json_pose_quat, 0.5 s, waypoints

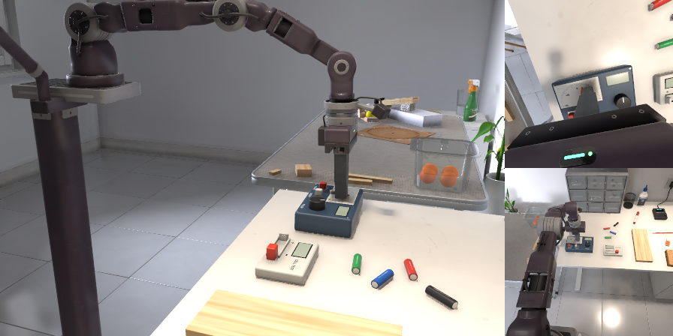R 688 1 57, 5 0 -100, 0 -100 0, 0. Camera 823 -930 396, -32 90 -30, 94 33 0
{"arm": {"position": [0.688, 0.001, 0.057], "rotation": [0.001, 1.000, 0.000, 0.026], "gripper": 0.000}}

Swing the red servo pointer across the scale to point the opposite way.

{"arm": {"position": [0.694, 0.036, 0.057], "rotation": [-0.003, 0.999, 0.000, 0.042]}}
